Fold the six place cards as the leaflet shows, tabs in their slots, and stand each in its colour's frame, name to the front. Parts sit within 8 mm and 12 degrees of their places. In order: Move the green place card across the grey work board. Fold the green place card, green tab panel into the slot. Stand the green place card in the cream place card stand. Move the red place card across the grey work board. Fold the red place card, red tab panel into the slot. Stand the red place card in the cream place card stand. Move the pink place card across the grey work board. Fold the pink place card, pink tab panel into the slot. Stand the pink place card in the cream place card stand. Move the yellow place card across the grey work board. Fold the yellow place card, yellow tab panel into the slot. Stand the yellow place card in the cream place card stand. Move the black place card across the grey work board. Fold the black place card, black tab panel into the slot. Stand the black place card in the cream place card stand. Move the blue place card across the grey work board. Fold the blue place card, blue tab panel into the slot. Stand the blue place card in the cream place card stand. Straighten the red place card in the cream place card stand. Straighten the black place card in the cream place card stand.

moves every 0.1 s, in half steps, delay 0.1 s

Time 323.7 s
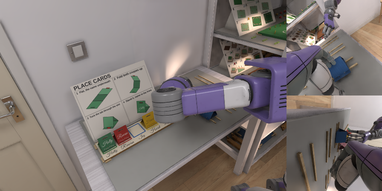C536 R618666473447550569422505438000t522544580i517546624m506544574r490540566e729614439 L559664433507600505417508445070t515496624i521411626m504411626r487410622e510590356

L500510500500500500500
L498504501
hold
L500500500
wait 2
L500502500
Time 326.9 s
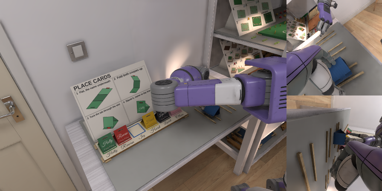C536 R618666473447549569422505437000t522544580i517546624m506544574r490540566e729614440 L570662440487599492418485444070t515496624i521411626m504411626r487410622e509595376

L513496508493498507500
L512496506494498509500
L512496506494496509500e505496531
L515496507496498508500
L515496507496500508500
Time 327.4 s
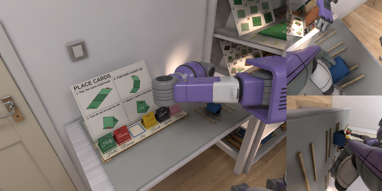C536 R618666473447549569422505438000t522544580i517546624m506544574r490540566e729614439 L573661442480597485422476443070t515496624i521411626m504411626r487410622e510596385

L509498506496500505500
L502498503
hold
hold
L503500500498500501500
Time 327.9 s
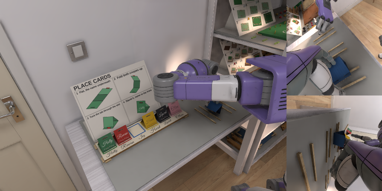C536 R618666473447549569422504437000t522544580i517546624m506544574r490540566e729613439 L574661443477596484422472443070t515496624i521411626m504411626r487410622e511596389

L507502503
L509500506498500504500
L510500508498500504500
L511502509498500504500
L511504509498500504500
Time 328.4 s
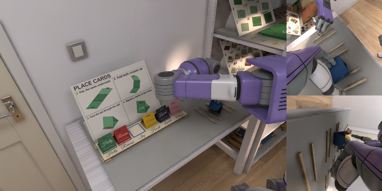C536 R619666473447550569422505438000t522544580i517546624m506544574r490540566e729613439 L576661444475595482423469444070t515496624i521411626m504411626r487410622e512597393

L513504508498500504500
L513504508496500505500i499500499
L510504508
L510504508498500504500
L507504507498500504500
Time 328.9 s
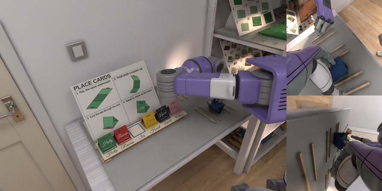C536 R619666473447550569422504438000t522544580i517546624m506544574r490540566e729613439 L579662446472594480424465445070t515496624i521411625m504411626r487410622e515598400

L507502507
L506502505498500501500
L506500505498500501500
L508500504
L507500503
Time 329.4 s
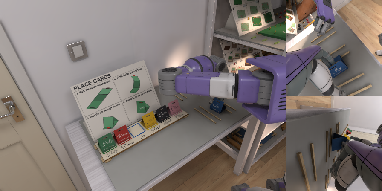C536 R618666473447550569422504437000t522544580i517546624m506544574r490540566e729613439 L581662448470593478425463445070t515496624i520411625m504411626r487410622e516599404

hold
hold
hold
L502500506498498501500
L505500511498496501500t500499500i501501501m500501500r500501500
L511500512
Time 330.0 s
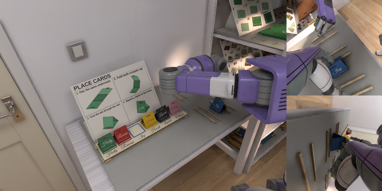C536 R618666473447549569422505437000t522544580i517546624m506544574r490540566e729613439 L582662449470592477426462445070t515496624i520411625m504411626r487410622e517599405

L515504511t500497500i500504500m500503500r500502500
L515506511t500495500i500504500m500505500r500504500e508498519
L512506511t500493500i500506500m500507500r500507500
L511506509t500489500i500510500m500511500r500511500
L510506508t500498500i500502500m500501500r500506500
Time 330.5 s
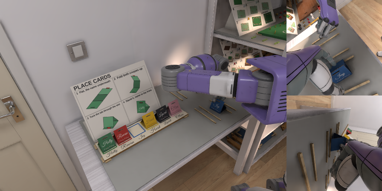C536 R619666473447550569422505438000t522544580i517546624m506544574r490540566e729614439 L586663452470592477426462444058t515489624i521417626m504417626r487416622e520599410

L507506507t500493499i500504499m500502499r500506500
L505504504t500498500i500504500m500504500
L504502502t500492500i500509500m500510500r500506500
Lt500499500i500501500m500501500r500503500
L500500500t500493499i500503499m500500499r500505500
